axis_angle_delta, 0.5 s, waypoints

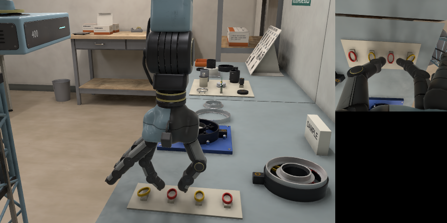R 494 -222 48, 0 0 -100, -99 15 0, 27, tips 0 -26 176, 30 125 157, 0 24 178, -30 125 157. Base. Camera 489 -826 413, 0 95 -32, 100 0 -1

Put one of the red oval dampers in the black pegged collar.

position: 0.1 0.0 -2.4; gripper: 2.8; thumb: 0.0 0.0 0.0; index: 0.0 0.0 0.0; middle: 0.0 0.0 0.0; ring: 0.0 0.0 0.0
base: 0.0 0.0 0.0
